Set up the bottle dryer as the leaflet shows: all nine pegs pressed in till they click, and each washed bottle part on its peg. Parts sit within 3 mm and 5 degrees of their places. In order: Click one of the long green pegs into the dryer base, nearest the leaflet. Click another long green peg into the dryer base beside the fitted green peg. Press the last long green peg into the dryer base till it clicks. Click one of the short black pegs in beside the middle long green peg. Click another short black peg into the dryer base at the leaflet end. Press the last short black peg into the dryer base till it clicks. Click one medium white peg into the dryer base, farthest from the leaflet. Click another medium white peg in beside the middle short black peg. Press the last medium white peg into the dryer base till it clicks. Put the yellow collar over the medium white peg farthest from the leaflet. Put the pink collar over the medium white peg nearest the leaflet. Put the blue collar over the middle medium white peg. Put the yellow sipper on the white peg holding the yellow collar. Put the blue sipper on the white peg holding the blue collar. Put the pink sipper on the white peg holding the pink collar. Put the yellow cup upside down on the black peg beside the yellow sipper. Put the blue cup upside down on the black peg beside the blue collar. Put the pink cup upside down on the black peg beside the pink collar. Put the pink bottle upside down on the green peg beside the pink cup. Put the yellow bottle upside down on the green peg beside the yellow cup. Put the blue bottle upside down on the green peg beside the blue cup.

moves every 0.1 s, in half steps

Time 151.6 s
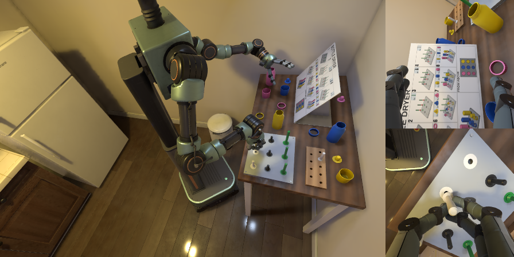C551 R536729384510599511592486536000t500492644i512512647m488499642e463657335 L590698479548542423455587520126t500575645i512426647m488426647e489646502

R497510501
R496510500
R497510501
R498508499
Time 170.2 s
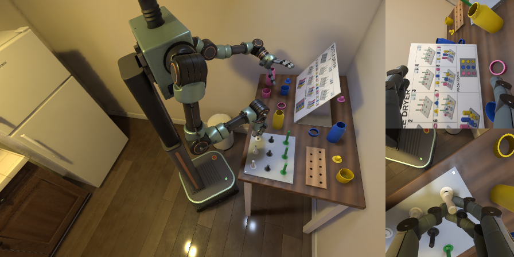C551 R544728406506599513574487566000t500491644i512511646m488498642e467669364 L590698479548542423455587520126t500575645i512426647m488426647e489647502

hold
R500498500
hold
hold
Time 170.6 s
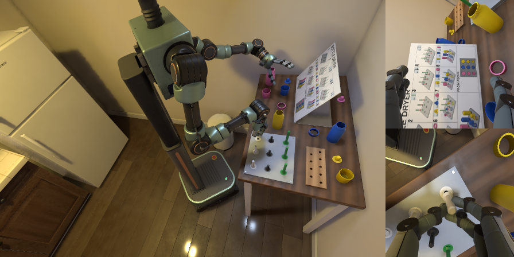C551 R544728406506599513574487566000t500491644i512511646m488498642e467669364 L590698479548542423455587520126t500575645i512426647m488426647e489647502

R497504501
R497508501499498502500
R497508501
R497508501
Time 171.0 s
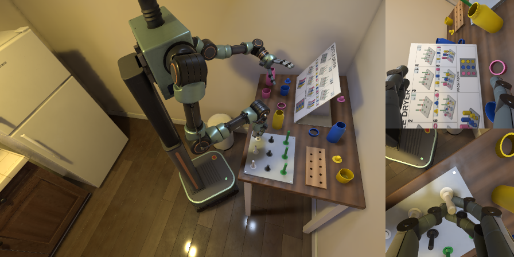C551 R544730406505599513574488566000t500491644i512511646m488498642e468670364 L590698479548542423455587520126t500575645i512426647m488426647e489647502

R497508501
R498508499
R498506499
R498506499
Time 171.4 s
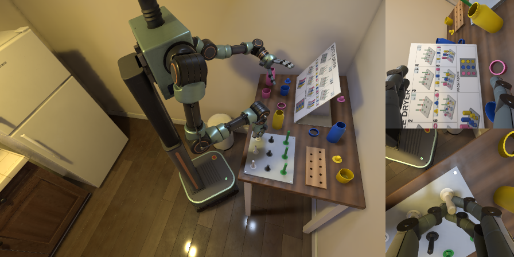C551 R544732406505599513574488566000t500491644i512511646m488498642e468670365 L590698479548542423455587520126t500575645i512426647m488426647e489647502

R498504499
R498504499
R497506501
R496506500
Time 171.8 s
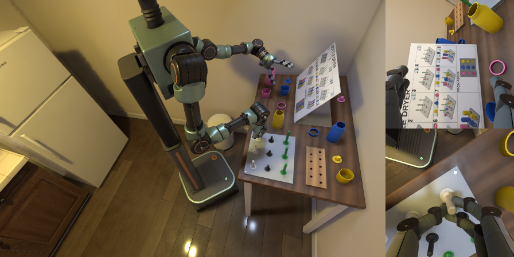C551 R544733406505599513574487566000t500491644i512511646m488498642e468670365 L590698479548542423455587520126t500575645i512426647m488426647e489647502

R496506500
R496508498
R499510497
R498498499
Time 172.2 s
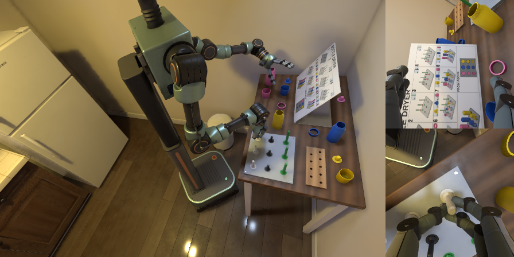C551 R544734406505599513574487566000t500491644i512511646m488498642e468670365 L590698479548542423455587520126t500575645i512426647m488426647e489646502

hold
hold
hold
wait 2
R498500499t500511495i500481491m500496498
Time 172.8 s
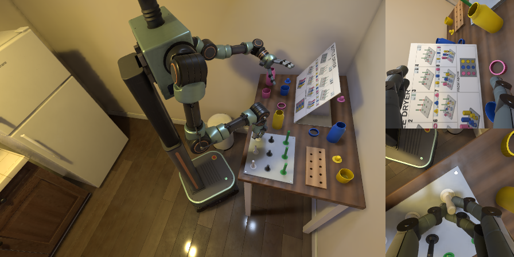C551 R544734406505599513574488566000t500491644i512511646m488498642e467670365 L590698479548542423455587520126t500575645i512426647m488426647e489647502

R498502499t500505499i500486494m500501501
R499504497t500504499i500487495m500502501
R499506497t500507498i500486494m500499500
R498508499t500509496i500485493m500497499
R498510499t500511495i500483492m500495498
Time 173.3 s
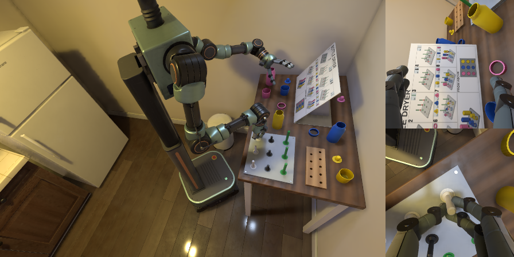C551 R544734406505599513574487566000t500491645i512511646m488499643e468670365 L590698479548542423455587520126t500575645i512426647m488426647e489646502

R498512499t500513494i500481491m500494497
R498512499t500514493i500480490m500493496
R496514498t500515493i500479490
R496512498
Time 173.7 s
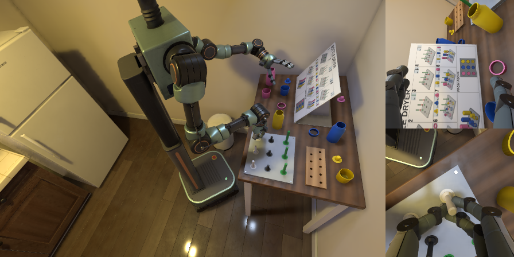C551 R544735406505599513574487566000t500491644i512511646m488498643e468670365 L590698479548542423455587520126t500575645i512426647m488426647e489646502

R496512500
R496512500
hold
hold
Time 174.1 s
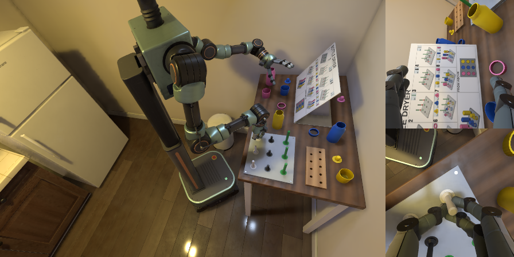C551 R544735406506599513574487566000t500492644i512511646m488498643e468670365 L590697479548542423455587520126t500575645i512426647m488426647e489646502

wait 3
R496508498
R496504498
R496502498
R496498498
R496496498
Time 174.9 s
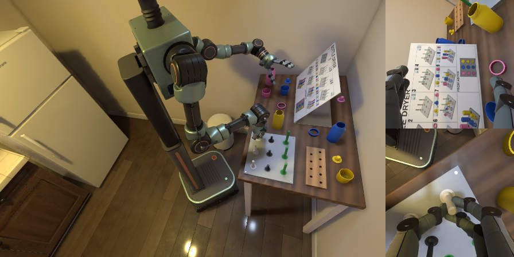C551 R544735406505599513574487566000t500491644i512511646m488498643e468670365 L590698479548542423455587520126t500575645i512426647m488426647e489647502

R498494499
R498494499t500509496i500482492m500498499
R498494499t500506498i500484493m500501500
Rt500509496i500483492m500499499
Rt500512495i500482491m500496498
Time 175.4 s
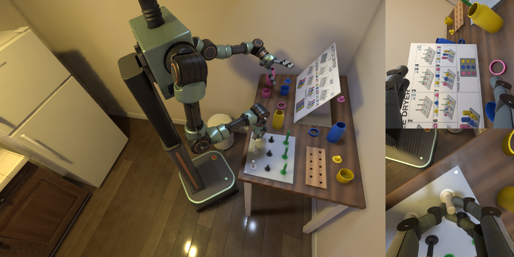C551 R544735406505599513574488566000t500490645i512510646m488499643e468670365 L590698479548542423455587520126t500575645i512426647m488426647e489647502

Rt500514493i500480490m500494497
Rt500516492i500479489m500493497
Rm500494497
Rt500517492i500478489m500494497
R497498501
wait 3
Rt500514493i500481490m500495497
Rt500506498i500492497m500498499
Rt500499500i500501500m500501500
Rt500498500i500502500m500502500
R498498499t500497500i500503500m500503500
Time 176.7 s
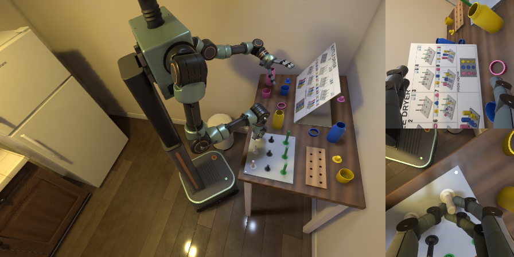C551 R544735406505599513574488566000t500489645i512513647m488498643e468670365 L590698479548542423455587520126t500575645i512426647m488426647e489647502

Rt500496500i500503500m500504500
Rt500489500i500510500m500517503
Rt500491500m500518503
Ri500505500m500516503
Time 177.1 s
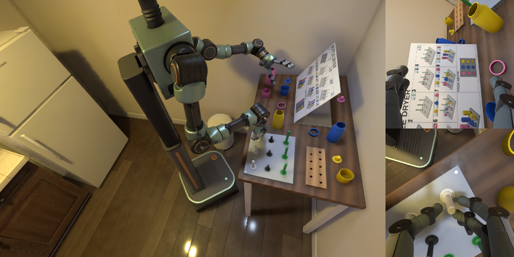C551 R544735406505599513574488566021t500479645i512521647m488514645e468670365 L590698479548542423455587520126t500575645i512426647m488426647e489647502

Rm500509502
Rt500499500m500505501
hold
Rm500502500
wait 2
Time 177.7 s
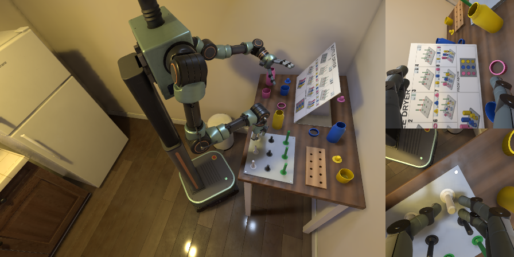C551 R544735406505599513574488566026t500478645i512521647m488521646e468670365 L590698479548542423455587520126t500575645i512426647m488426647e489647502

R497492501 L488498503504502500500
R496486500 L476500508509506500500
R496480500 L460506514511510501500
R496476500 L451506519514512502500
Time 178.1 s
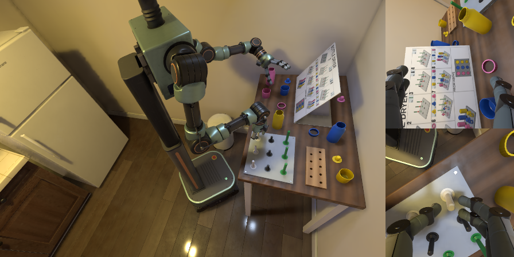C551 R544732406505599513574487566026t500478645i512521647m488521646e467670365 L584699481544548424456585528126t500575645i512426647m488426647e485650502

R497468501 L439508524521516503500
R497464501t500499500i500501500m500501500 L431506527524518501500
R499468502500498500500 L427506527524520501500
R497476501499494502500t500497500i500503500m500503500 L423506530525520503500
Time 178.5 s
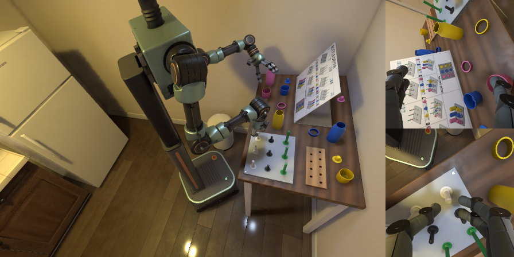C551 R544725406505599513573488567028t500477645i512522647m488522646e468670364 L569701487533562429460578549126t500575645i512426647m488426647e476657501

R497484501497490501500 L424506532525520503500
R500488500496488500500t500496500i500504500m500504500 L425508530523520502500
R499490502496486500500 L426508529525520503500
R497490501497486501500t500496500i500504500m500504500 L427508527525520503500
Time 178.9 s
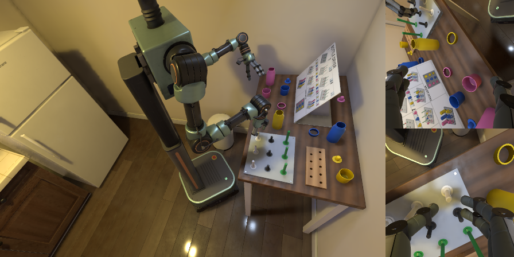C551 R543723406503599510566490574035t500473646i512526647m488526647e469670365 L553703494522575438467566568126t500575645i512426647m488426647e467663501

R497490501497486501500t500497500 L427510527525520503500
R498492499496484500500t500496500i500503500m500504500 L427512527525520503500
R497492501495484502500t500497500i500503500 L427512527526520501500
R496492503495486502500t500497500i500504500m500504500 L424510528526520501500
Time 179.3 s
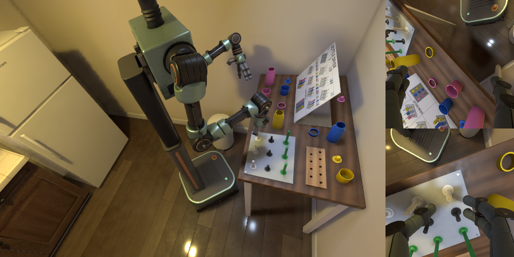C551 R543721406501600508558493582043t500469646i512529647m488530647e470670367 L537707501513586451478551583126t500575645i512426647m488426647e457667499

R496494503496486500500t500497500i500504500 L426510529523520502500
R497494501496486500500t500497500i500504500m500504500 L428512530525520503500
R497492501497486501500t500496500i500503500m500504500 L429512528525520503500
R499492502497486501500t500496500i500503500 L430512526525518503500
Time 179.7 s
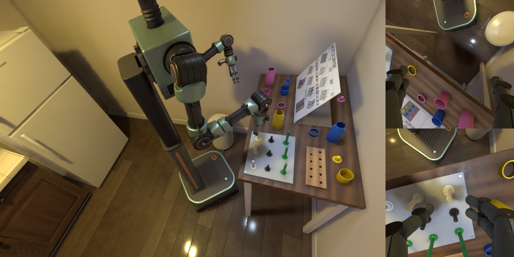C551 R543720406500600505549496587051t500465646i512533647m488534647e470671370 L521709508506594467490534594126t500575645i512426647m488426647e447670498

R499492502496486500500t500496500i500504500m500504500 L427512527525518503500
R497494501496486500500t500496500i500504500 L425510530525520503500
R497492501496486500500t500496500i500504500m500504500 L427510531525520503500
R499492502496486500500i500504500m500504500 L429510528525518503500
